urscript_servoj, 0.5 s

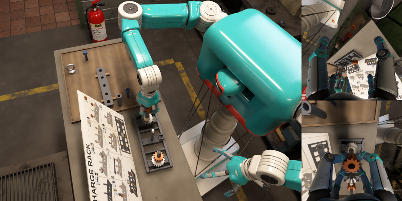R joints 85 47 -74 109 -87 88 142, 414 -132 130, 0 0 -100, -46 89 0, 30, tips 0 -22 123, 22 0 122, 0 21 123, -22 0 123. L joints 123 88 -119 137 -74 45 134, 351 231 189, 18 -36 -92, 33 90 -28, 126, tips 0 73 123, 73 0 123, 0 -73 123, -73 0 123. Torso joints 453. Camera 699 290 1005, -31 -43 -85, -85 53 3
servoj([1.4852, 0.8252, -1.2847, 1.9047, -1.5245, 1.5275, 2.4718]) # right
rq_move(194) # right
set_thumb([0.000, -0.022, 0.123]) # right
set_index([0.022, 0.000, 0.122]) # right
set_middle([0.000, 0.021, 0.123]) # right
set_ring([-0.022, 0.000, 0.123]) # right
servoj([2.1416, 1.5411, -2.0805, 2.3996, -1.2939, 0.7772, 2.3339]) # left
rq_move(0) # left
set_thumb([0.000, 0.073, 0.123]) # left
set_index([0.073, 0.000, 0.123]) # left
set_middle([0.000, -0.073, 0.123]) # left
set_ring([-0.073, 0.000, 0.123]) # left
set_torso([0.453])

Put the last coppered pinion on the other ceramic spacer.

servoj([1.4650, 0.8150, -1.2998, 1.9039, -1.5509, 1.5109, 2.4753]) # right
rq_move(224) # right
set_thumb([0.000, -0.003, 0.113]) # right
set_index([-0.004, 0.002, 0.108]) # right
set_middle([0.001, -0.007, 0.107]) # right
set_ring([0.007, 0.002, 0.106]) # right
servoj([2.1419, 1.5423, -2.0807, 2.4007, -1.2943, 0.7774, 2.3340]) # left
